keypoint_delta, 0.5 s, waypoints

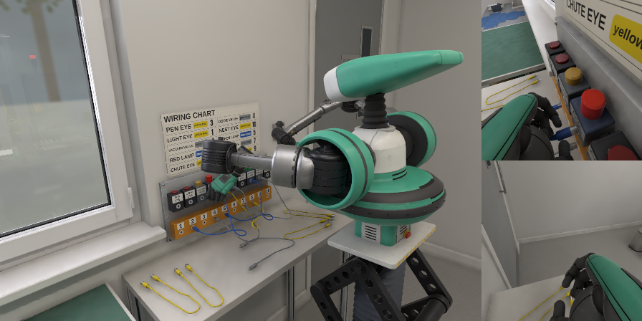R 237 384 1276, -6 85 53, 99 0 10, 10, tips 17 29 106, 17 65 108, 6 43 74, -10 40 66, -21 39 59. L -122 471 1146, -21 88 42, 74 -14 66, 11, tips 17 -29 106, 17 -65 108, 6 -43 74, -10 -41 65, -21 -39 59. Base. Camera 666, -1 27 96, 100 5 0

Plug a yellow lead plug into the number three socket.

R500500500495500499504500500t500500500i500500500m500500500r500500500l500500500 L510472485498499500498499500t500501500i500501500m500500500r500501501l500500500 B500500500
